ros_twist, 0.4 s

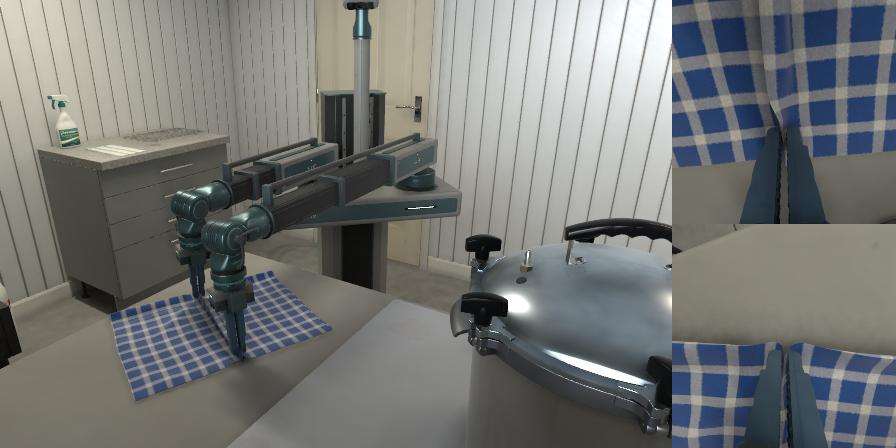R 423 -539 19, -12 -3 -99, -35 94 1, 4. L 686 -442 18, 10 3 -99, -37 93 0, 5. Camera 1536 -402 597, -92 18 -35, 20 98 -1

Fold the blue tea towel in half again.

right_twist: {linear: {x: 0.001, y: 0.002, z: 0.049}, angular: {x: 0.00, y: 0.00, z: 0.00}}
right_gripper: {position: 0.006}
left_twist: {linear: {x: -0.001, y: 0.002, z: 0.048}, angular: {x: 0.00, y: 0.00, z: 0.00}}
left_gripper: {position: 0.000}
